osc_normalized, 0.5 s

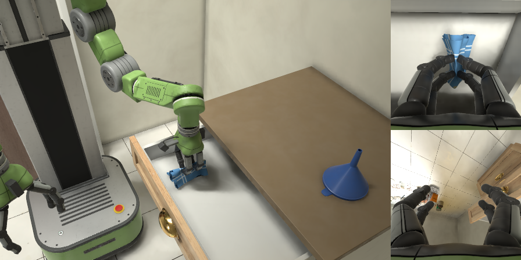R 572 -110 900, 26 15 -95, -49 87 0, 97, tips 19 -56 147, 18 57 147, -18 56 147, -18 -56 147. L 466 314 756, -1 0 -100, -100 2 1, 1, tips 18 8 147, 18 -9 147, -18 -8 146, -18 9 147. Camera 1093 -3 1544, -65 35 -67, 47 88 0

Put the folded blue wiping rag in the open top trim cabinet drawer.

[0.000, 0.000, 0.000, 0.000, 0.000, 0.000, -0.53, 0.000, 0.000, 0.000, 0.000, 0.000, 0.000, 0.000, 0.000, 0.000, 0.000, 0.000, 0.000, -0.049, -0.003, -0.195, 0.000, 0.000, 0.000, 1.00, 0.000, 0.000, 0.000, 0.000, 0.000, 0.000, 0.000, 0.000, 0.000, 0.000, 0.000, 0.000]
